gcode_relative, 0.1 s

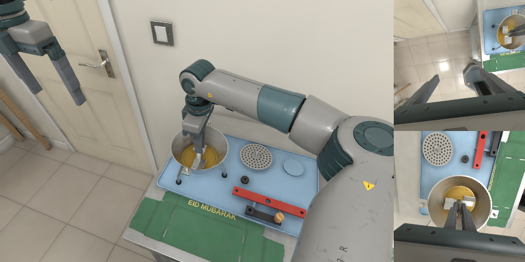R 618 -29 129, 1 0 -100, -100 2 -1, 13. L 495 297 354, 0 0 -100, 0 -100 0, 128. Base. Camera 223 -172 666, 63 24 -74, 34 -94 -2

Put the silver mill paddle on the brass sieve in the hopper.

T1 G91 G1 X0.6 Y0.0 Z1.4 A0.0 B0.0 C0.0 S0.3
